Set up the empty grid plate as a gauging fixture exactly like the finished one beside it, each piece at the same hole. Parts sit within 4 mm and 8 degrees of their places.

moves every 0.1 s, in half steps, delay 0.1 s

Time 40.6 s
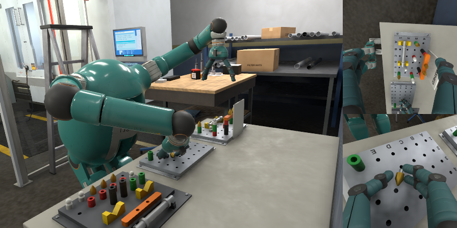C515 R495583447487566574588473539016t500480645i512512647m488514646e430526402 L553535545500600500581500441126t500575645i512426647m488426647e533498614

Rt500502499i500499499m500499499
Rt500506498i500497498m500497498
Rt500505499i500498499m500499499
Rt500504499
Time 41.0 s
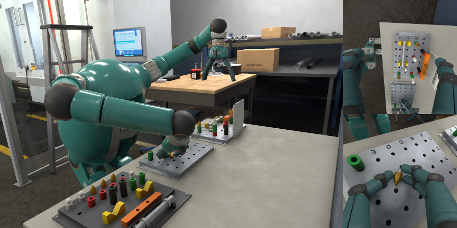C515 R495583447487566574588473539013t500480645i512509646m488512646e430526402 L553535545500600500581500441126t500575645i512426647m488426647e533498614

Rt500504499i500499500m500499500
Rt500505498i500498499m500498499
Rt500506498m500497499
Rt500507498i500497499m500496499
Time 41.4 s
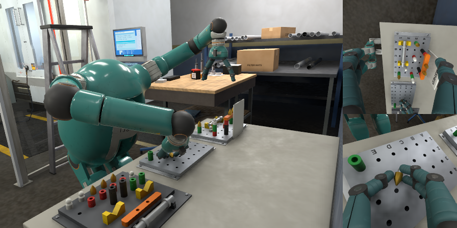C515 R494583447487566574588473539011t500481645i512507645m488511645e430526402 L553535545500600500581500441126t500575645i512426647m488426647e533498614

Rt500508497m500496499
Rt500509497i500498499
hold
R503498499
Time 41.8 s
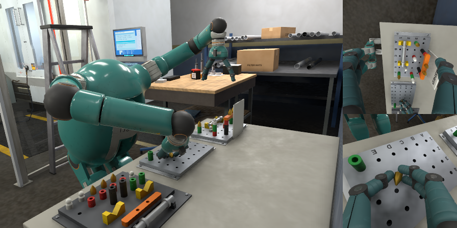C515 R494583447487566574588473539009t500481645i512505644m488511645e430526402 L553535545500600500581500441126t500575645i512426647m488426647e533498614

R503494499
R504492500
R502488501i500498500m500495498
R499486502t500502500i500500501m500494498
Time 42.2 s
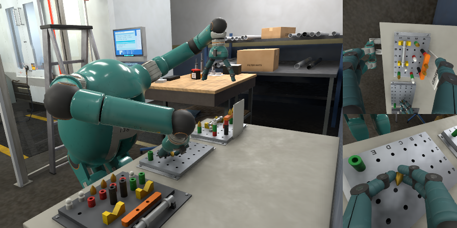C515 R495582447488566574588473539006t500485644i512504644m488512646e430525402 L553535545500600500581500441126t500575645i512426647m488426647e533498614

R500490500t500499501i500502502m500496499
R500496500
Rt500502500i500501501m500496499
Rt500503499
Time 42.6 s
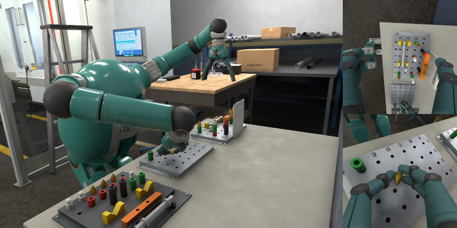C515 R495580447487566574588473539008t500483645i512505645m488511646e430524402 L553535545500600500581500441126t500575645i512426647m488426647e533498614

R500498500i500499500
R500490500496500500500m500496499e497484501
R500482500492502499500t500503499e497476501
R500480500485502500500e493472501
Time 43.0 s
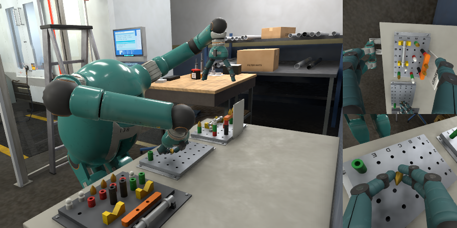C515 R495578447488568572588474539007t500483645i512505645m488511646e429522402 L553535545500600500581500441126t500575645i512426647m488426647e533498614

R497480501478504501500e492462503
R495480502471504502500
R495478502466504503500
R492480503464506502500
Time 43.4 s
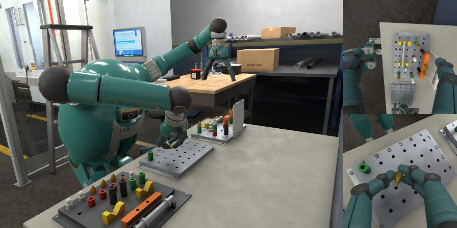C515 R494574447489580559589482541007t500483645i512505645m488511646e428515403 L553535545500600500581500441126t500575645i512426647m488426647e532498614

R490480502465506500500
R487482501465504500500
R486484502465504500500
R485484504465504500500
